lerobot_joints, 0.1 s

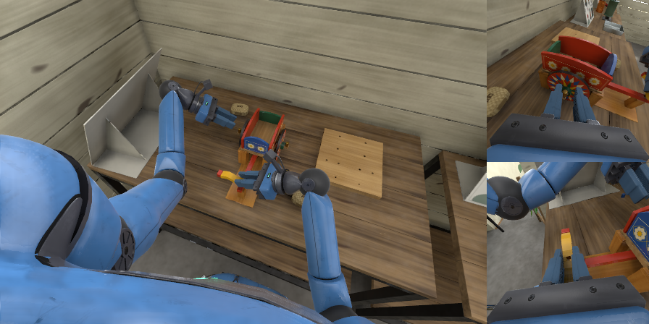R joints -28 7 115 49 -84 133, 413 153 110, 3 87 -50, 100 -4 0, 19. L joints 27 34 76 64 -110 103, 616 272 127, 23 -84 -50, -97 -26 -1, 24. Torso joints 576. Base. Head 21 55. Camera 96 25 691, 54 21 -82, 36 -93 0
{"right_j1.pos": -28.3, "right_j2.pos": 7.0, "right_j3.pos": 114.8, "right_j4.pos": 48.9, "right_j5.pos": -83.6, "right_j6.pos": 132.5, "right_grip.pos": 20, "left_j1.pos": 26.5, "left_j2.pos": 34.2, "left_j3.pos": 76.4, "left_j4.pos": 64.3, "left_j5.pos": -109.7, "left_j6.pos": 102.6, "left_grip.pos": 26, "t1.pos": 575.9, "forward.pos": 0.0, "left.pos": 0.0, "turn_left.pos": 0.0, "pan.pos": 21.1, "tilt.pos": 55.1}

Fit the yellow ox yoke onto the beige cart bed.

{"right_j1.pos": -28.0, "right_j2.pos": 7.3, "right_j3.pos": 114.0, "right_j4.pos": 48.8, "right_j5.pos": -83.3, "right_j6.pos": 131.9, "right_grip.pos": 0, "left_j1.pos": 26.5, "left_j2.pos": 34.4, "left_j3.pos": 76.0, "left_j4.pos": 64.2, "left_j5.pos": -109.6, "left_j6.pos": 102.4, "left_grip.pos": 26, "t1.pos": 575.7, "forward.pos": -0.1, "left.pos": 0.1, "turn_left.pos": 0.0, "pan.pos": 21.0, "tilt.pos": 55.1}
